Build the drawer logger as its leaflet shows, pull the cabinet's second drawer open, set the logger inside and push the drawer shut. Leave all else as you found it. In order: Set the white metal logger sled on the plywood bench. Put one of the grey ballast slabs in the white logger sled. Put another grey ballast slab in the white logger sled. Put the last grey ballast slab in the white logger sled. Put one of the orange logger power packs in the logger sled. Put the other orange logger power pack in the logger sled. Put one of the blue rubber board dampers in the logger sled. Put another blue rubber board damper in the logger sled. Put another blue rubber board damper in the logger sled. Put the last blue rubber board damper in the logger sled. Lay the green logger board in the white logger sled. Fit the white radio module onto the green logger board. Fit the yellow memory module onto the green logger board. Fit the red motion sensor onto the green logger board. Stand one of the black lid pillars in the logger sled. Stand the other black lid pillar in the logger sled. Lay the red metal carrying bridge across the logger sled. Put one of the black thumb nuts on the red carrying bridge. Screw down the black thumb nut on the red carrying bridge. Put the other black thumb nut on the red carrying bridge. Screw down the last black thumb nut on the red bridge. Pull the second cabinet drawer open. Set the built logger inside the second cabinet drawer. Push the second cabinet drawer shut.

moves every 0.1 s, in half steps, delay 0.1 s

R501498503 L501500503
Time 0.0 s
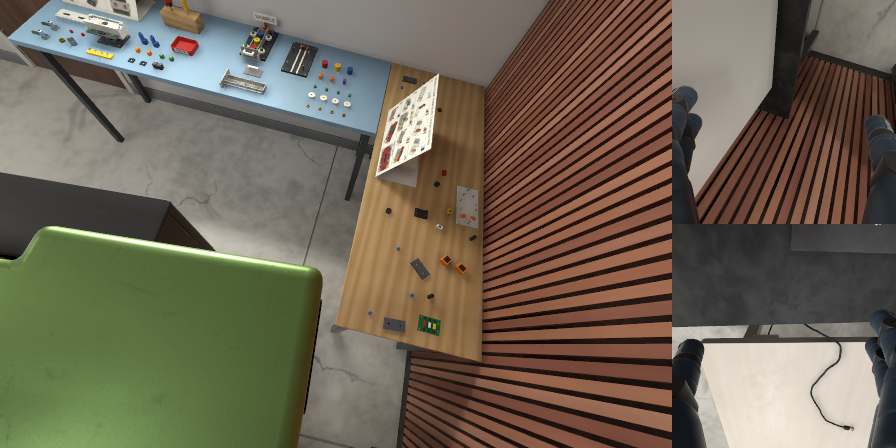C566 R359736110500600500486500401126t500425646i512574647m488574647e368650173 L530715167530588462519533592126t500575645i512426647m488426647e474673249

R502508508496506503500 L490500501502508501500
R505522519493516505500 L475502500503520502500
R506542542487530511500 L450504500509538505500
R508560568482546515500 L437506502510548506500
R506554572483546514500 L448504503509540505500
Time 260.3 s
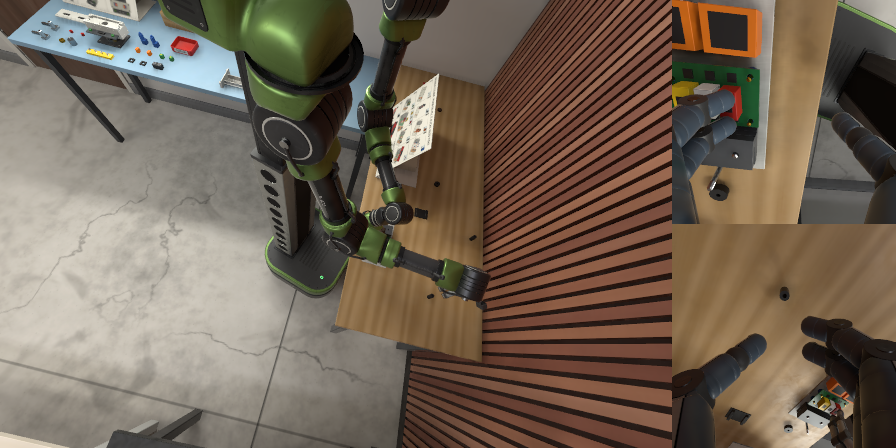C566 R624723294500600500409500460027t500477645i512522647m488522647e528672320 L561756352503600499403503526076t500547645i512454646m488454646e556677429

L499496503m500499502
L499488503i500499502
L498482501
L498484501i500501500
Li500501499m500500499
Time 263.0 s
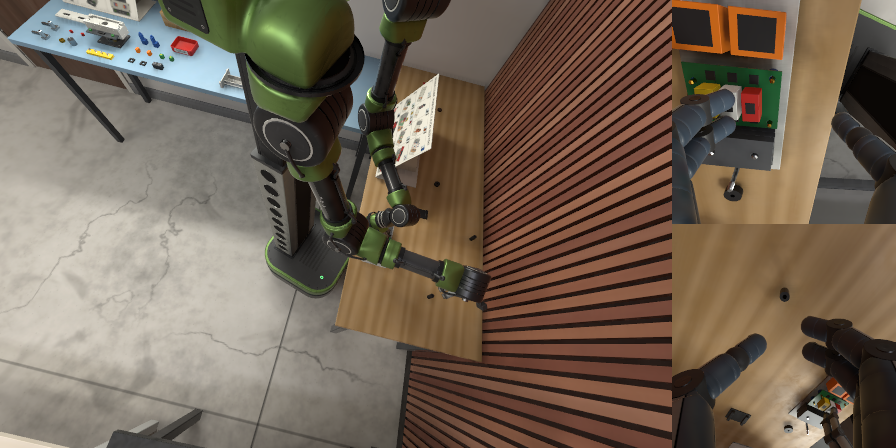C566 R624724293500600500408500460027t500477645i512522647m488522647e528672320 L566755351502600500404502526077t500547645i512453647m488453647e556677426

L522502494i500502499
L514510496
L507516500
L503516501m500501500
L499518503
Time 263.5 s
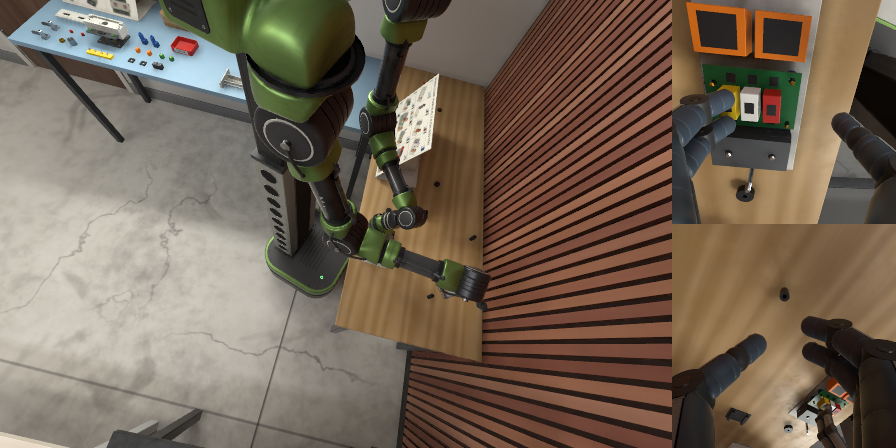C566 R624723293500600500408500460027t500477645i512522647m488522647e528672320 L570755350501600500404501526076t500547645i512454646m488454647e558677423

L499518503
hold
Li500498501
Lm500499501
Li500497501
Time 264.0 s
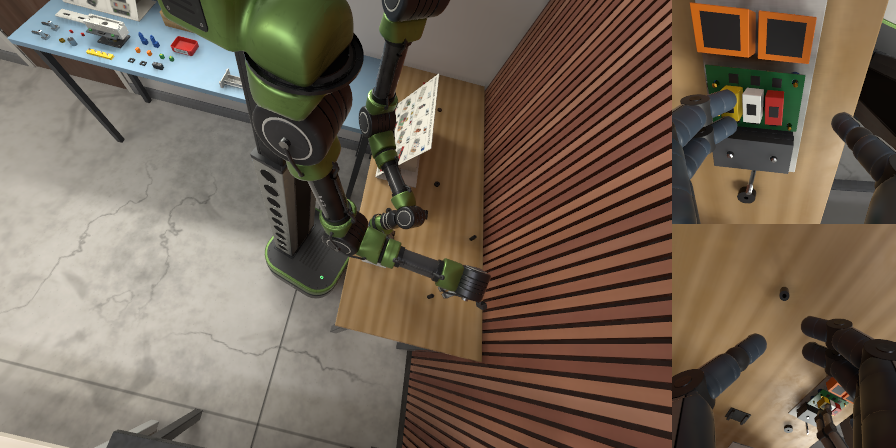C566 R624723294500600500409500460027t500477645i512522647m488522647e528672320 L570756350503600499404503526075t500547645i512455646m488455646e557677424

hold
L498506504i500498501m500499501
L496496505
L496480505t500491501i500509501m500509501
L498464504t500487500i500512500m500512500
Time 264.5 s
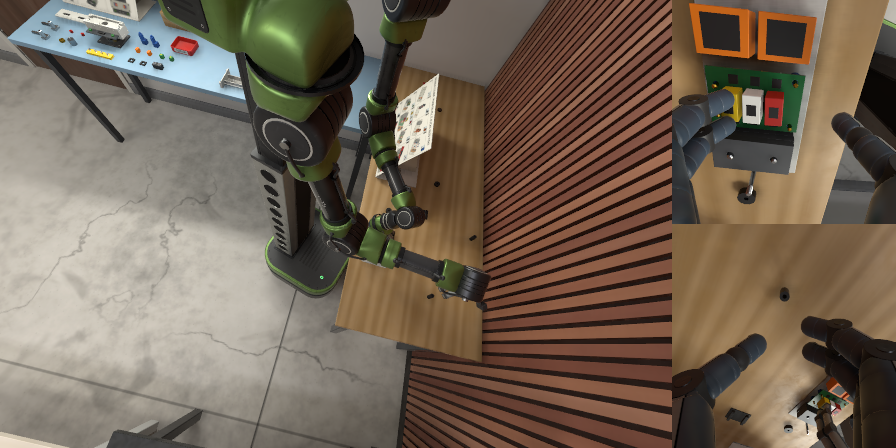C566 R624724293500600500408500460027t500477645i512522647m488522647e528672320 L570756350502600499404502526077t500547645i512453647m488453647e557677424

L498450504t500488500m500512500
L498446504t500489500i500512500m500512500
L498454504t500497500i500503500m500503500
Lt500488497i500509498m500509498
L498486501t500499500i500501500m500501500
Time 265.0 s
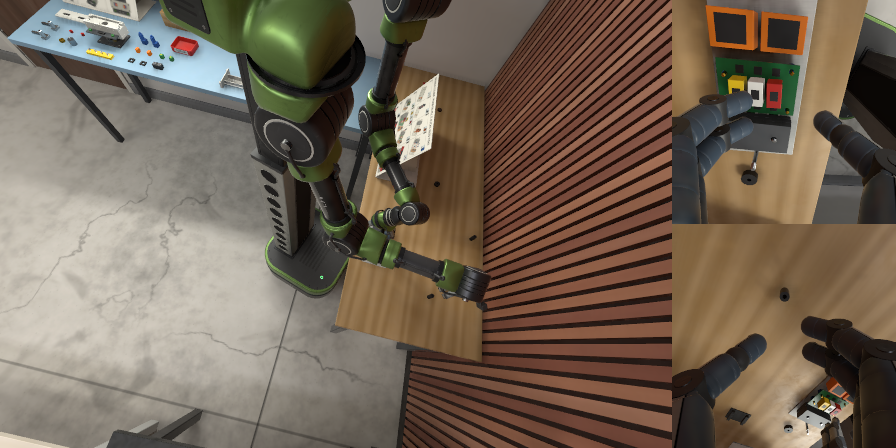C566 R624723293500600500408500460027t500477645i512522647m488522647e528672320 L570747350501600500404501526047t500532645i512468647m488468647e557677426

Lt500491498i500507499m500508499
Lt500502502i500501501m500500501
Lt500495499i500504499m500504499
L498500501500498500500t500499501i500503500m500503500
L498500501502488499500i500501500m500502500
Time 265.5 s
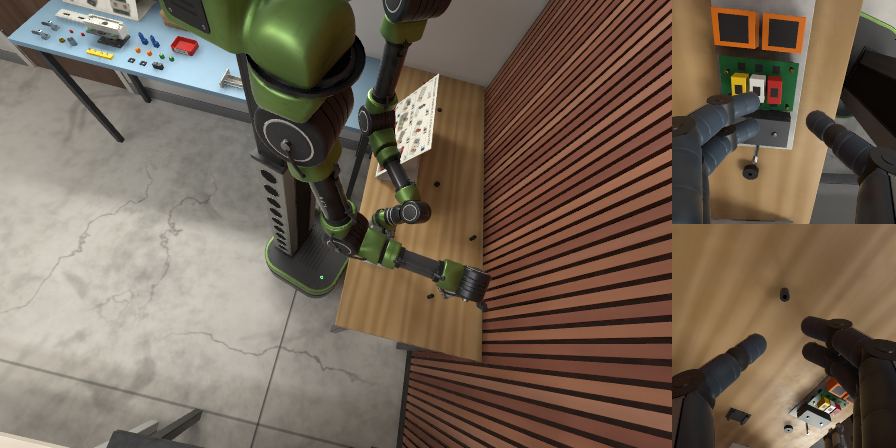C566 R624723293500600500408500460027t500477645i512522647m488522647e528672320 L570746350500600500404500526035t500525645i512474646m488474646e557677425

L500502500503476498500t500498500i500502500m500502500
L499506498505458497500t500500501i500499500m500499500
L499508498508442498500t500497499i500502500m500502500
L499508498511426498500t500501501i500501501m500501501
L500508500512418497500t500501500
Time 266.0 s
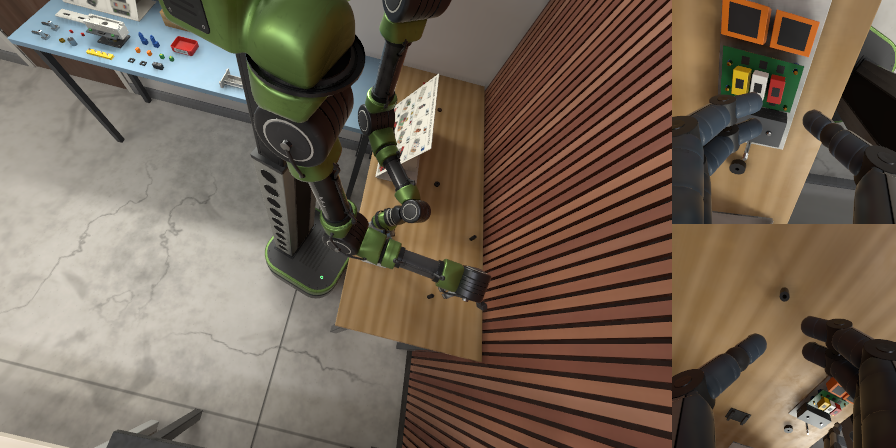C566 R624723293500600500408500460027t500477645i512522647m488522647e528672320 L570747350501600504400501502030t500523645i512475646m488476646e556677427

L501508497512414500500
L501510497512412500500
L502510496513412502500
L502510499511412503500
L503510498512412505500
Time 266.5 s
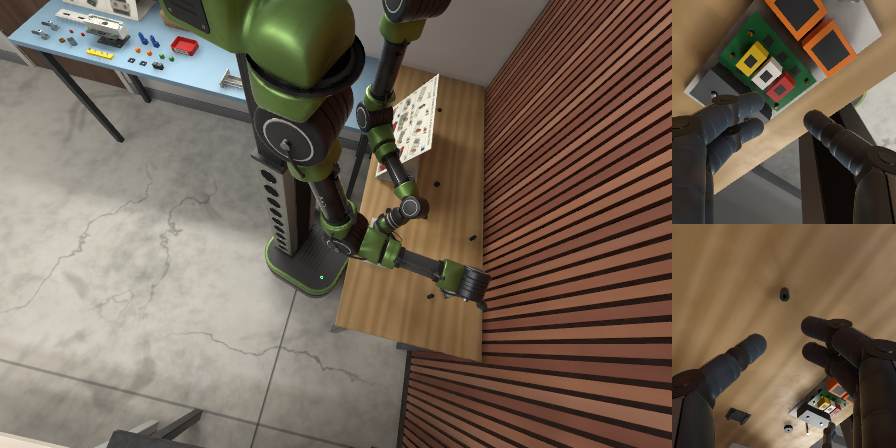C566 R624723293500600500408500460027t500477645i512522647m488522647e528672320 L571749349496599513416504445031t500524645i512476647m488477647e555677430

L503510498510412506500
L503510498509412507500
L502510499508412509500
L502508499506416510500
L502508499505420509500
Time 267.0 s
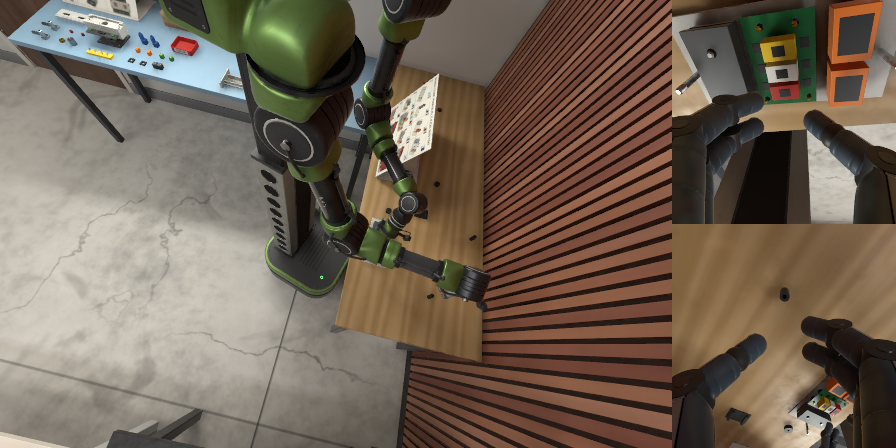C566 R624723293500600500408500460027t500477645i512522647m488522647e528672320 L571751349482597514463507407031t500524645i512476647m488477647e553676435

L501508502504434507500
L500508500503450505500
L498514501502470503500
L498524501
L498530501
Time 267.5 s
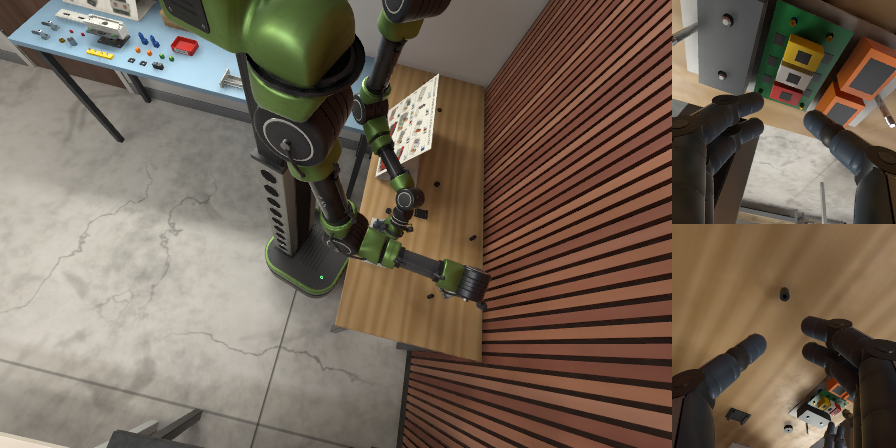C566 R624723294500600500408500460027t500477645i512522647m488522647e528672320 L572753348473596508500508400031t500524645i512476647m488477647e551676437

L497528499t500496500i500505500m500505500
L498520501m500506500
Lt500495500i500506499m500506499
Lt500495500i500506499m500505499
Lt500495500i500501500
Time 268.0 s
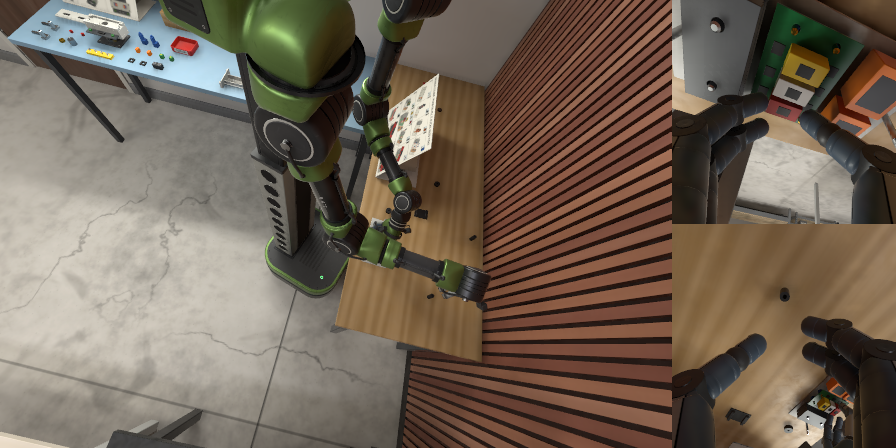C566 R624723293500600500408500460027t500477645i512522647m488522647e528672320 L571758349473596508501509400022t500520645i512480647m488482647e552676437

Lt500498499i500503499
hold
L498500501t500497499i500506499m500503500
Li500505499
L498498501
L498496501
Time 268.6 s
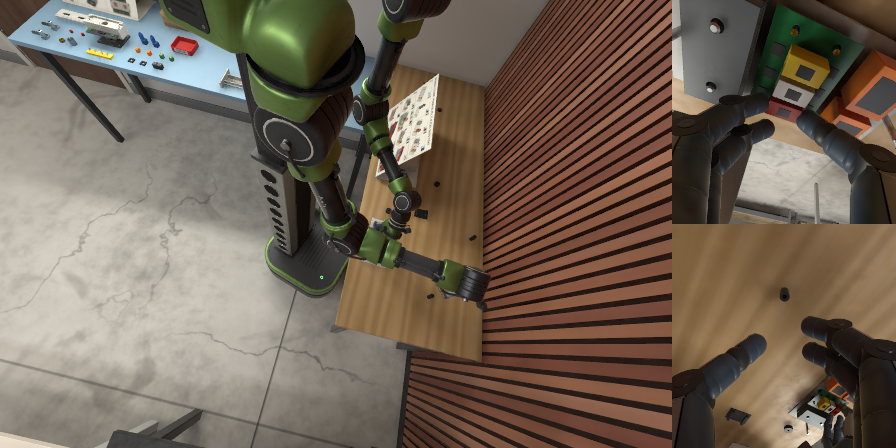C566 R624724293500600500408500460027t500477645i512522647m488522647e528672320 L571758348473596508501509400018t500519645i512481647m488486646e552676436

hold
L498494501
hold
hold
Li500505499
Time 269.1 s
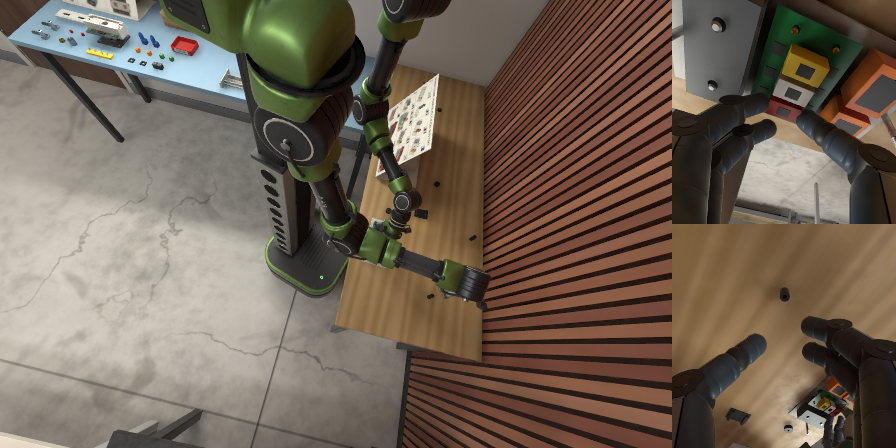C566 R624723293500600500408500460027t500477645i512522647m488522647e528672320 L571757348473596508501509400018t500518645i512480647m488487646e552676437

hold
Lt500496499i500506499
Li500506498m500501499
L498500501
L498504501i500507498
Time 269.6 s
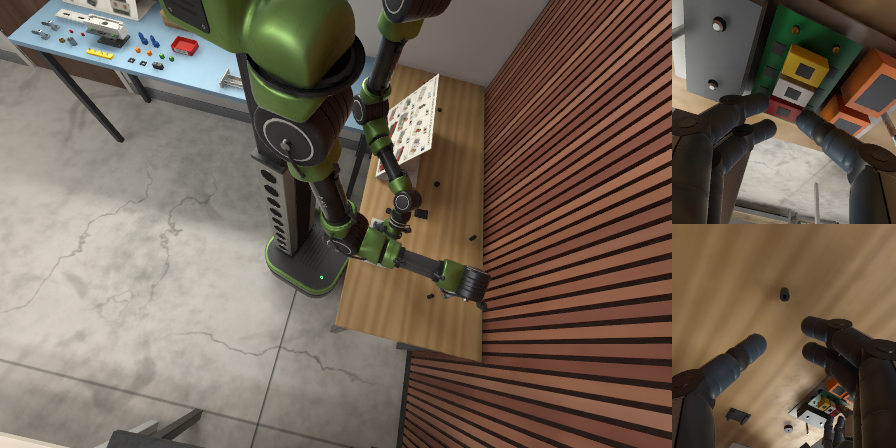C566 R624723293500600500408500460027t500477645i512522647m488522647e528672320 L571757349473596508501509400017t500518645i512480647m488488646e552676437

L498506501
L498508501
L498508501t500498499i500503499
Lt500499500i500499500
L498504501t500502500i500498500m500498500
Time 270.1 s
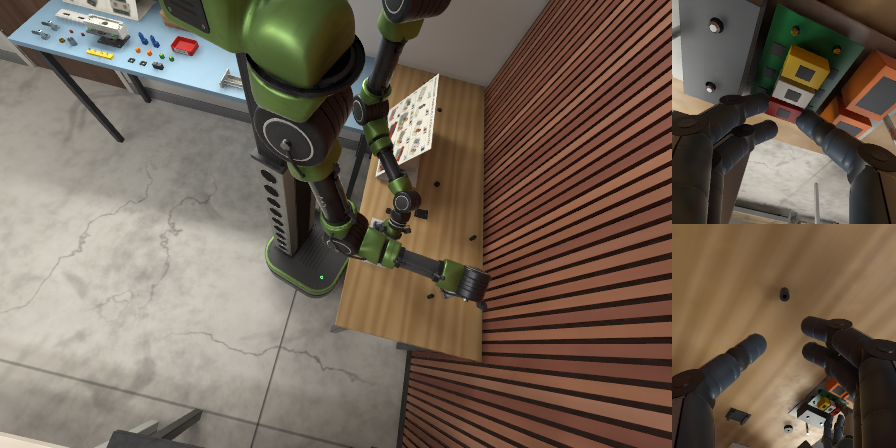C566 R624723293500600500408500460027t500477645i512522647m488522647e528672320 L571758348473596508501509400017t500518645i512481647m488488645e552676436

Lt500503500i500497500m500497500
Lt500504500i500496500m500495500
Lt500505500m500492501
Lt500506500i500499500m500492501
hold
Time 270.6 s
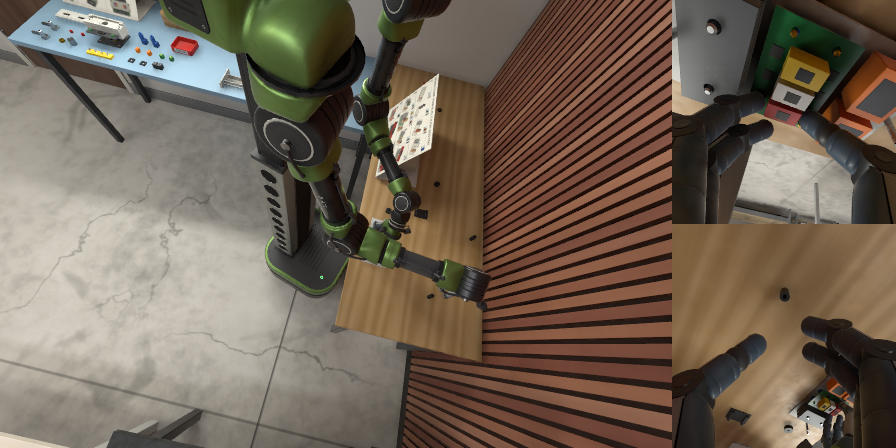C566 R624723293500600500408500460027t500477645i512522647m488522647e528672320 L571758348473596508501509400027t500522645i512476647m488482646e552676436

L500494500t500504501
L500484500
L500470500t500500501m500499500
L498452501t500498500
L498444501
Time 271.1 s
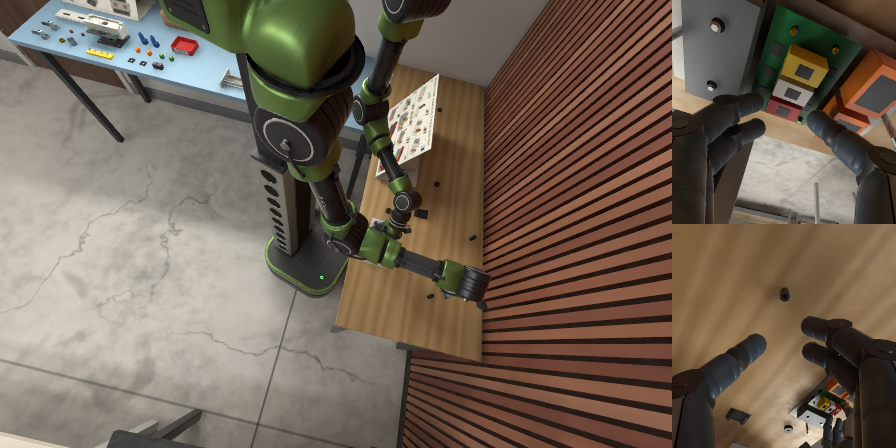C566 R624724293500600500408500460027t500477645i512522647m488522647e528672320 L572756348473596508501509400033t500527646i512476647m488478646e552676437

L498444501t500498499i500501499
L498456501
Lt500499500
hold
hold
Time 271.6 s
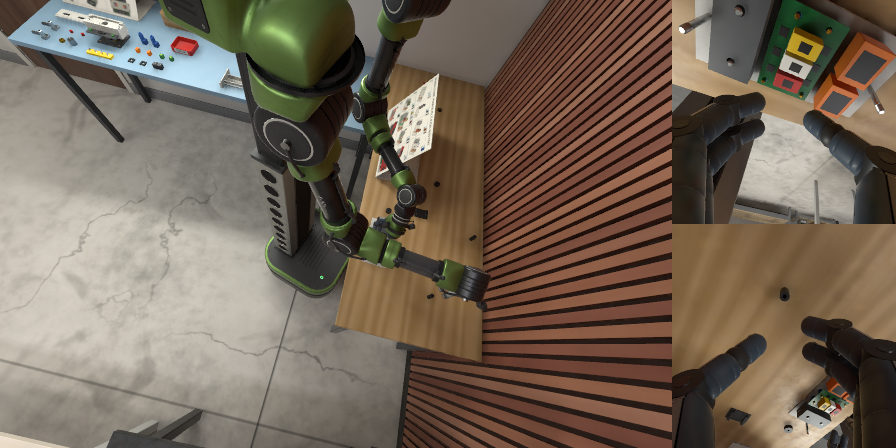C566 R624723294500600500408500460027t500477645i512522647m488522647e528672320 L572747348473596508501508400030t500524645i512477646m488478646e551676439

hold
R499516503500508500500 L514492515499496498500t500504500i500496501m500495501
R499536503499518498500 L534486534499492498500t500505500i500495501
R497564506499530498500 L562478559498488497500i500495500m500495500
R498582508499538498500 L585472578499484494500
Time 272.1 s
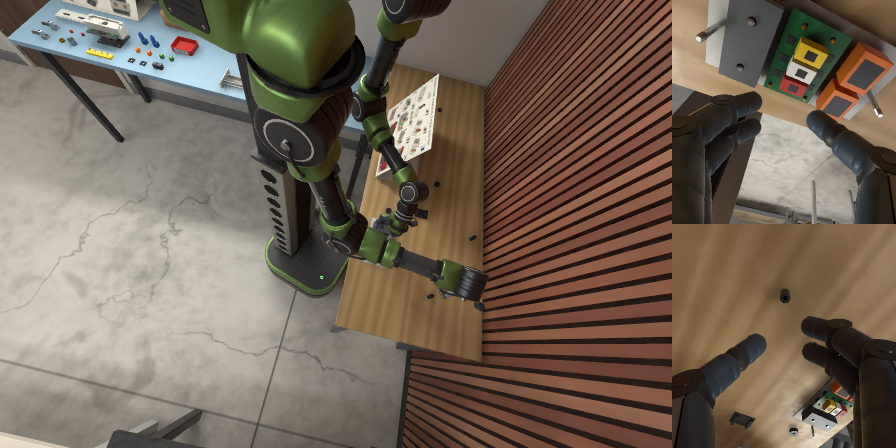C566 R624728294500600500406500467027t500477645i512522647m488522647e527672321 L576745352474596506505508400038t500528646i512473647m488473647e548675441

R498594508499542498500 L605466592498480492500
R501596506499542498500 L615462602500478493500
R499582503499532498500 L623464607500478493500
R498562501499522498500 L624466608502478492500
R497536499 L624468608501478490500
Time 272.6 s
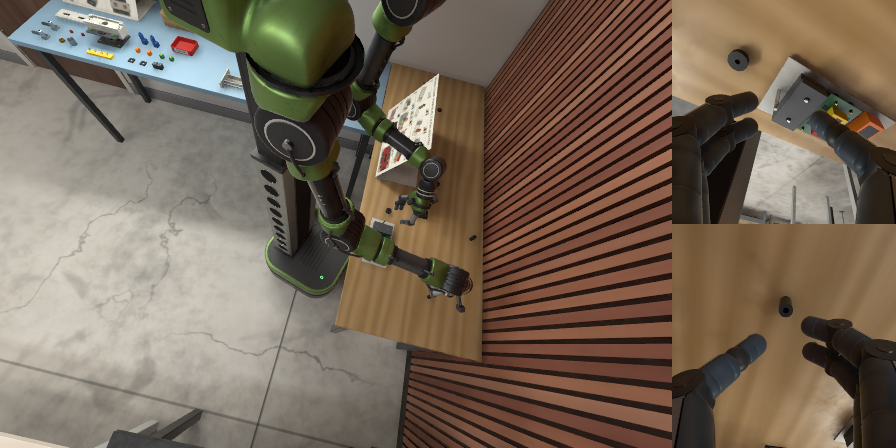C566 R624745295500600500400500490027t500477645i512522647m488522647e527672322 L596739370477597502518506402040t500529646i512472646m488472646e541674441

L621466608501478490500
L622464609501478490500
L623462611502476492500
L624464608502476492500
L623464607502476492500
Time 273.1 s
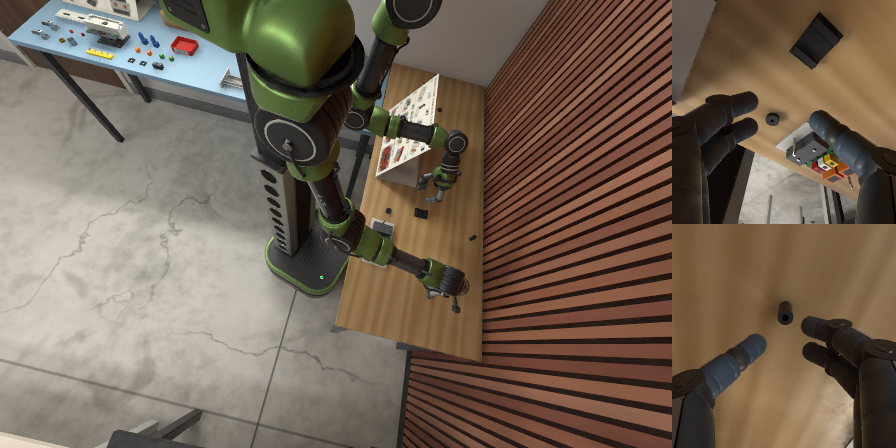C566 R624748295501600500400501494027t500477645i512522647m488522647e527672322 L624731393483598498535504407040t500529646i512472646m488472646e543676430

L621464608504478491500
L619464609505478493500
L619464609505478493500
L621464608505476493500
L624464608504476491500
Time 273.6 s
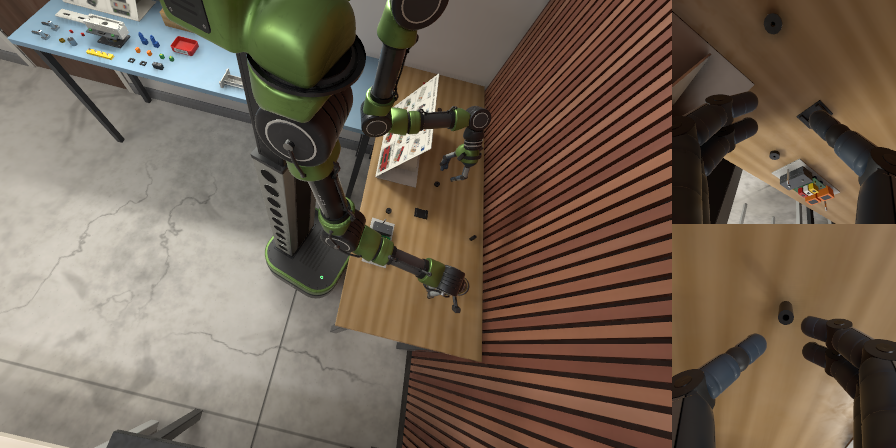C566 R624748295501600500400501494027t500477645i512522647m488522647e527672322 L646725412487599497548503413040t500529646i512472646m488472646e556677427

L626464609504476491500
L626466609502478492500
L624466608503478494500
L624466606505478493500
L624464606505476493500
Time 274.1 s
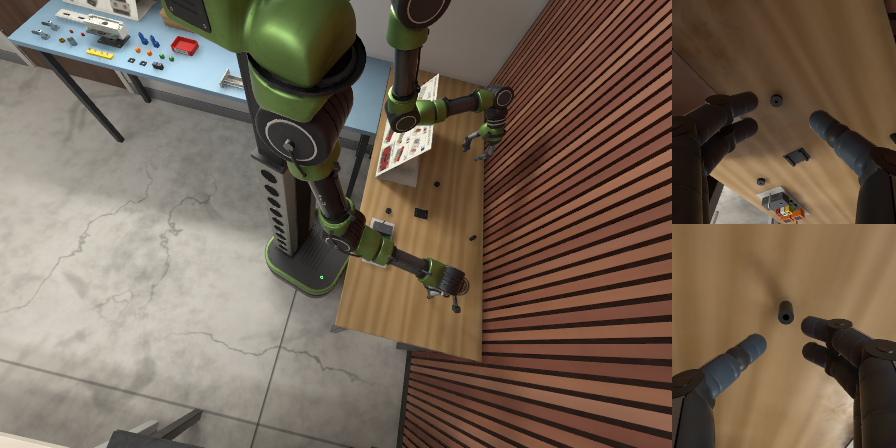C566 R624748295501600500400501494027t500477645i512522647m488522647e527673322 L672719434493600496562502422040t500529646i512472646m488472646e578674431

L625462607505476493500
L624462608504476491500
L618462602505478493500
L607466592505480493500
L586470572505484493500
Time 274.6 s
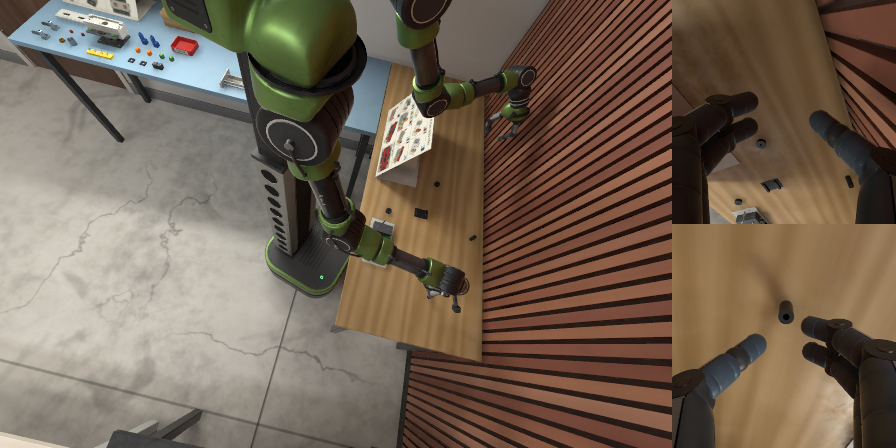C566 R624748295501600500400501494027t500477645i512522647m488522647e527673322 L699712457498600498575501434040t500529646i512472646m488472646e605661443

L561478552503488494500
L533486529
hold
L516490504502496499500t500505500
L514494501t500506500
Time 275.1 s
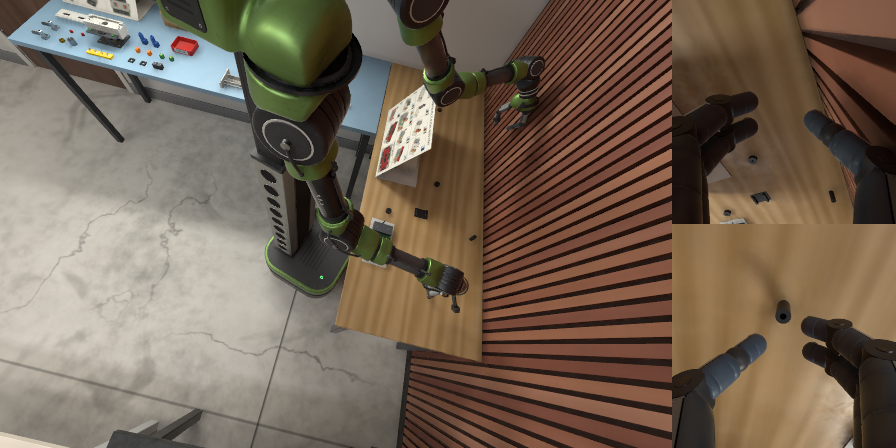C566 R623748295501600500400501494027t500477645i512522647m488522647e527672322 L705709464501600500577499436036t500525646i512472646m488472646e611657447

Lt500507500
Lt500509500
hold
Lt500510500
Lt500511499
R503502501
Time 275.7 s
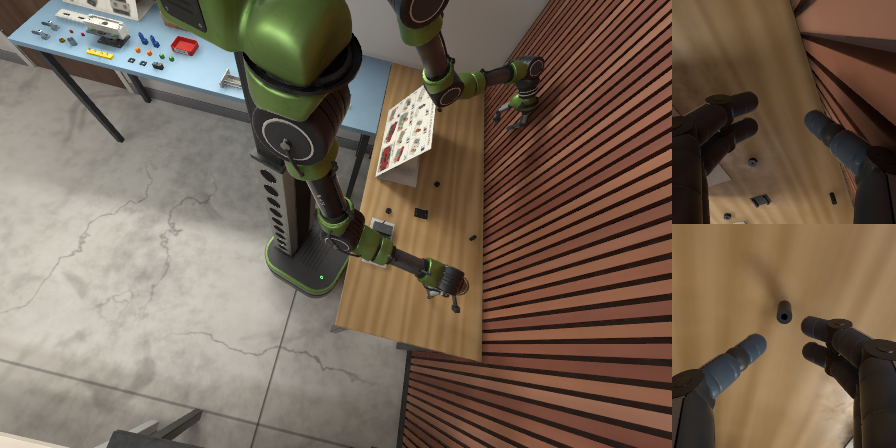C566 R624748295501600500400501494027t500477645i512522647m488522647e527672322 L706710464502600500577499436037t500526645i512472646m488472646e610657447

Lt500511499
Lt500512500
hold
Lt500512500
hold
R500510496
R501528490501500502500 Lt500511500
